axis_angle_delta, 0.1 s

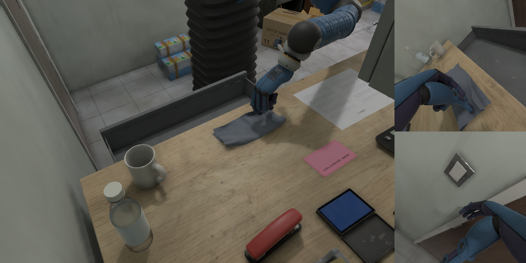R 844 87 516, 0 0 -100, 100 0 0, 116, tips 15 -27 139, 23 111 142, 6 111 142, -11 112 137. L 377 847 187, -3 0 -100, -100 0 3, 13, tips 17 -22 144, 15 -64 142, 6 -34 80, -9 -32 71. Camera 849 1355 777, -29 -65 -71, -87 48 -9

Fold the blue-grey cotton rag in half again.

right position: 0.0 0.0 0.0; rotation: 0.76 -0.64 -0.07 0.1
left position: 0.1 -1.0 -0.6; rotation: 0.41 0.91 0.01 0.5; gripper: 1.2; thumb: -0.2 0.4 0.0; index: 0.0 0.0 0.0; middle: 0.0 0.0 0.2; ring: 0.0 0.0 0.0
